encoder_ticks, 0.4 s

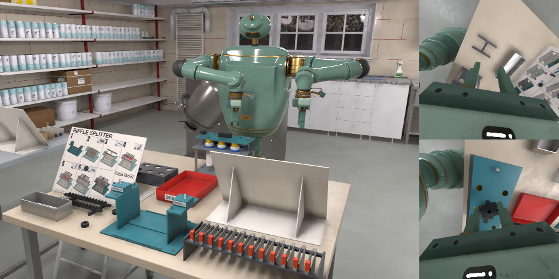R joints 91 12 -100 110 -123 97 -44, 330 5 266, -1 0 -100, 92 39 -1, 36. L joints 100 74 -104 126 120 -101 11, 342 324 299, 0 0 -100, 96 30 0, 40. Torso joints 507. Base. Camera 1939 570 663, -88 -38 -27, -40 92 1
3088,2187,913,3298,652,3153,1542,36,3186,2887,866,3485,3414,894,2174,40,507,0,0,2048

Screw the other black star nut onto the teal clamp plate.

3091,2060,898,3164,686,3119,1370,29,3186,2886,867,3485,3415,895,2174,40,507,0,0,2048
